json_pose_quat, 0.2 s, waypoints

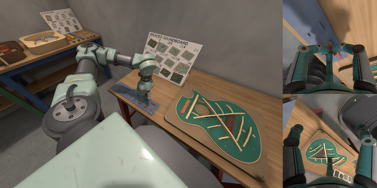R 332 -299 220, 0 0 -100, -35 94 0, 142, tips 0 -82 147, 71 41 147, -71 41 147. L 370 312 47, 0 0 -100, 99 13 0, 7, tips 0 15 134, 8 -6 131, -7 -6 131. Base. Head 45 50. Camera 79 55 530, 45 46 -77, 71 -71 0
{"right": {"position": [0.332, -0.299, 0.220], "rotation": [0.001, -0.176, 0.984, 0.002], "gripper": 0.142, "thumb": [0.000, -0.082, 0.147], "index": [0.071, 0.041, 0.147], "middle": [-0.071, 0.041, 0.147]}, "left": {"position": [0.370, 0.312, 0.047], "rotation": [0.001, -0.661, -0.751, 0.001], "gripper": 0.007, "thumb": [0.000, 0.015, 0.134], "index": [0.008, -0.006, 0.131], "middle": [-0.007, -0.006, 0.131]}, "base": [0.000, 0.000, 0.000], "head": [0.785, 0.870]}

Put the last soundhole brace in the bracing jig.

{"left": {"position": [0.376, 0.302, 0.071], "rotation": [-0.005, -0.706, -0.708, 0.002], "gripper": 0.000, "thumb": [0.000, 0.011, 0.130], "index": [0.008, -0.004, 0.130], "middle": [-0.007, -0.004, 0.130]}}
